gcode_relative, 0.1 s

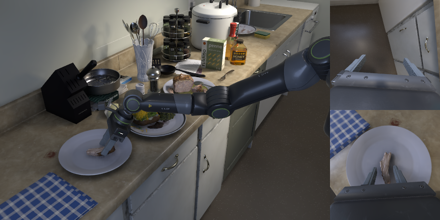R 762 -421 35, 57 4 -82, 7 -100 0, 48. L 629 238 49, 41 -13 -90, 38 -87 30, 110. Camera 712 488 730, -16 -84 -52, -98 19 -1

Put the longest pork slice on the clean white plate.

T1 G91 G1 X-5.6 Y0.0 Z11.4
